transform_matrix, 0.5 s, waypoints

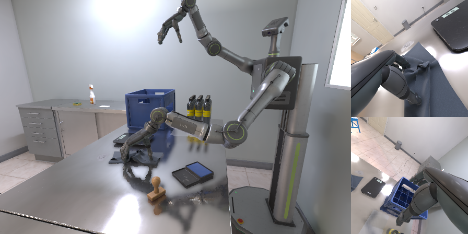R 696 140 612, 0 0 -100, 100 0 0, 114, tips 18 -13 147, 25 124 148, 5 125 149, -15 125 145, -33 123 122. L 752 562 19, 1 0 -100, -98 -22 -1, 103, tips 18 5 149, 25 -114 150, 5 -118 149, -15 -112 145, -33 -113 127. Camera 386 1270 426, 23 -94 -25, -97 -24 -1
right matrix: 0.000 1.000 -0.002 0.696 1.000 0.000 -0.002 0.140 -0.002 -0.002 -1.000 0.612; gripper: 0.114; thumb: 0.018 -0.013 0.147; index: 0.025 0.124 0.148; middle: 0.005 0.125 0.149; ring: -0.015 0.125 0.145; little: -0.033 0.123 0.122
left matrix: 0.219 -0.976 0.008 0.752 -0.976 -0.219 0.003 0.562 -0.001 -0.008 -1.000 0.019; gripper: 0.103; thumb: 0.018 0.005 0.149; index: 0.025 -0.114 0.150; middle: 0.005 -0.118 0.149; ring: -0.015 -0.112 0.145; little: -0.033 -0.113 0.127

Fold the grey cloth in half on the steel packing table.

right matrix: 0.000 1.000 -0.001 0.697 1.000 0.000 -0.001 0.140 -0.001 -0.001 -1.000 0.612
left matrix: 0.219 -0.976 0.006 0.749 -0.976 -0.219 0.001 0.567 0.000 -0.006 -1.000 0.034; gripper: 0.106; thumb: 0.018 0.007 0.149; middle: 0.005 -0.119 0.150; little: -0.033 -0.113 0.128
